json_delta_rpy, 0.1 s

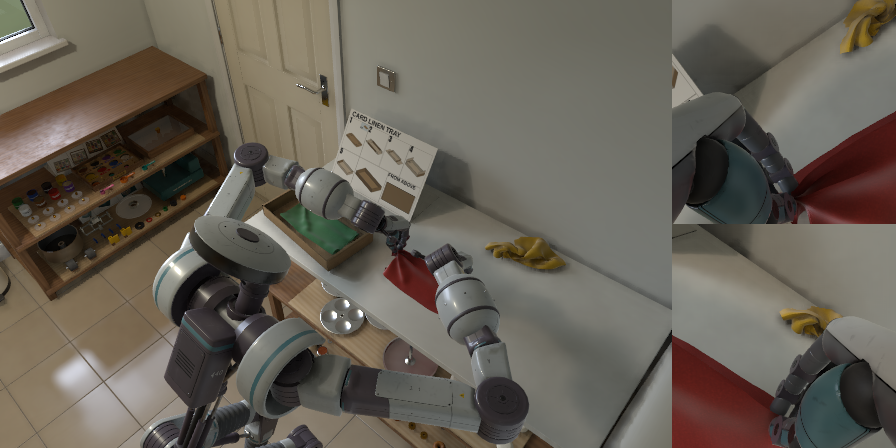R 735 -236 895, 1 0 -100, 100 3 1, 0, tips 23 51 151, 30 70 153, 6 70 153. L 726 1 896, 1 0 -100, -100 -3 -1, 0, tips 20 -51 151, 30 -68 154, 6 -67 153. Base. Camera -260 -816 2293, 47 53 -71, 71 -70 -6

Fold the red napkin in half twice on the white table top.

{"right": {"position": {"x": -3.3, "y": -0.1, "z": 6.4}, "rotation": {"roll": -0.1, "pitch": 0.3, "yaw": 0.0}}, "left": {"position": {"x": -3.1, "y": 0.0, "z": 6.3}}}
